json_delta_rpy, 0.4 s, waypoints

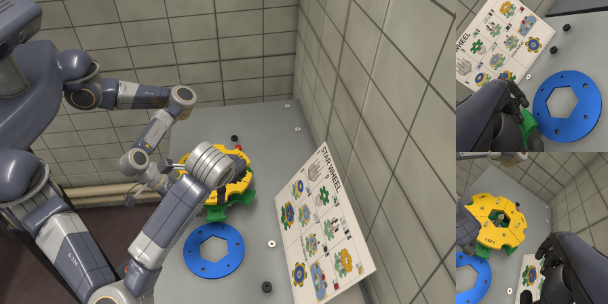R 486 -134 346, 3 1 -100, 20 98 2, 33, tips 16 14 109, 15 80 110, 6 44 74, -10 40 66, -22 39 60. L 354 -46 134, 8 5 -99, -94 34 -6, 33, tips 15 -14 109, 15 -80 110, 6 -44 74, -10 -40 66, -21 -39 60. Base. Camera 519 -661 974, -2 72 -69, 100 -4 -7

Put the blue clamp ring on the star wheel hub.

{"right": {"position": {"x": 1.1, "y": -0.4, "z": -144.2}, "rotation": {"roll": -0.3, "pitch": -2.3, "yaw": 28.6}, "grip": 0.35, "thumb": {"thumb_x": 0.1, "thumb_y": 0.2, "thumb_z": 0.2}, "index": {"index_x": 0.1, "index_y": 0.4, "index_z": 0.6}, "middle": {"middle_x": 0.0, "middle_y": 0.0, "middle_z": -0.5}, "ring": {"ring_x": 0.0, "ring_y": 0.0, "ring_z": 0.1}, "little": {"little_x": 0.2, "little_y": 0.0, "little_z": 0.1}}, "left": {"position": {"x": -2.0, "y": -25.8, "z": -94.6}, "rotation": {"roll": 2.3, "pitch": 1.6, "yaw": 12.2}, "thumb": {"thumb_x": -0.1, "thumb_y": 0.2, "thumb_z": 0.0}, "index": {"index_x": 0.0, "index_y": -0.1, "index_z": -0.1}, "middle": {"middle_x": 0.1, "middle_y": 0.1, "middle_z": -0.6}, "ring": {"ring_x": -0.1, "ring_y": 0.0, "ring_z": -0.2}, "little": {"little_x": 0.7, "little_y": 0.1, "little_z": -0.5}}, "base": {"forward": 0.1, "left": 0.1, "turn_left": 0.0}}
